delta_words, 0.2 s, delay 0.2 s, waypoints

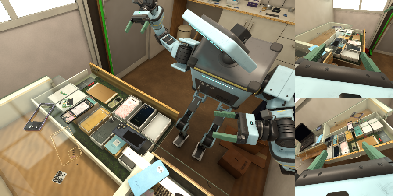R -64 394 890, -42 50 -76, -77 24 59, 110. L 273 488 328, -91 24 33, 38 18 91, 110. Camera 793, 2 73 68, 100 -3 0

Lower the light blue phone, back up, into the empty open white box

R right 0 L left 53 down 15 near 26 tipaway 3 ccw 14 tipright 10
